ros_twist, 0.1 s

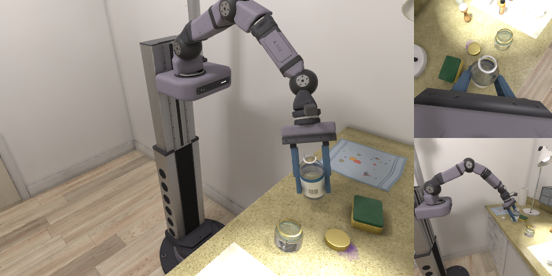R 682 -134 72, 40 -33 -86, -85 -48 -21, 57. Camera 914 -699 553, -65 58 -49, 69 72 -5

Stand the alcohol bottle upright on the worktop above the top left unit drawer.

twist: {linear: {x: -0.061, y: 0.039, z: 0.007}, angular: {x: -0.59, y: 0.14, z: 0.15}}
gripper: {position: 0.047}
